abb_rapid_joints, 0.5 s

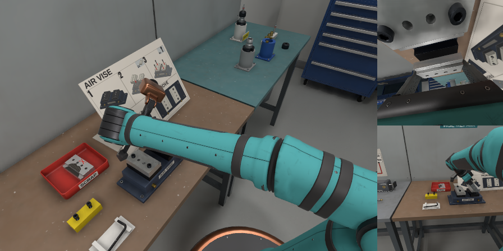R joints 11 -18 121 -40 82 102, 427 -213 965, -16 -62 -77, 97 -26 0, 96. Camera 165 256 1525, 25 -69 -68, -94 -34 0
MoveAbsJ [10.6,-17.6,120.9,-40.1,82.3,101.9], vmax, fine, tool0;
g_MoveTo 95.8;

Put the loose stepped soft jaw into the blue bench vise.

MoveAbsJ [10.6,-17.3,121.5,-40.1,82.0,102.7], vmax, fine, tool0;
g_MoveTo 85.8;
